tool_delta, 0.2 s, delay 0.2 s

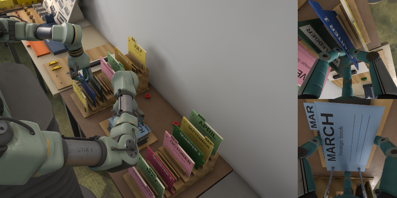R -53 833 634, 0 100 -2, -99 0 -13, 116, tips 0 -66 147, 58 35 147, -56 33 145. L -247 752 812, 8 100 5, -82 9 -56, 6, tips 0 12 147, 9 -5 147, -8 -5 147. Base. Camera 870, 4 73 68, 100 -5 0

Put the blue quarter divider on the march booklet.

R500500506500500500485t500508500i493493501m504497500 L500500500500500500494t500484491i480511486m520511485 B500500500
